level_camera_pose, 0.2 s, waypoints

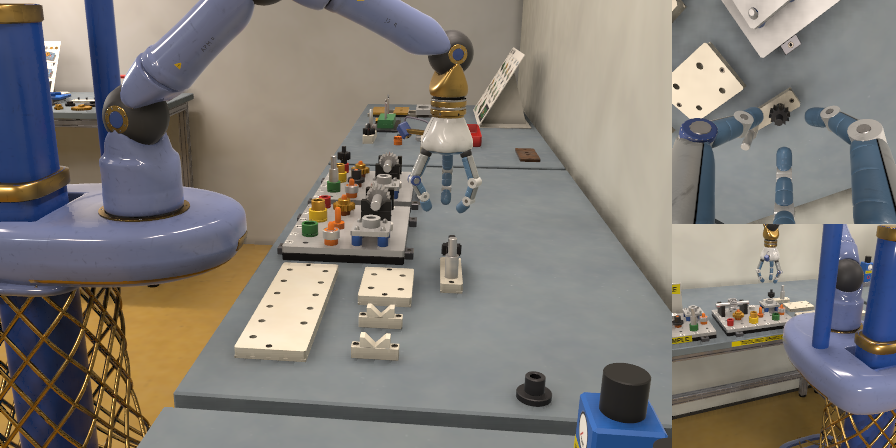R 186 337 1204, 0 100 -1, 95 0 32, 48, tips 0 -32 147, 27 16 146, -28 16 146. Base. Camera 446, 0 30 95, 100 1 0
R547584551500600499595500532048t500500500i500500500m500500500 B500500500

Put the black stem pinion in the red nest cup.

R548586547500600499594500535048i500501500m500501500
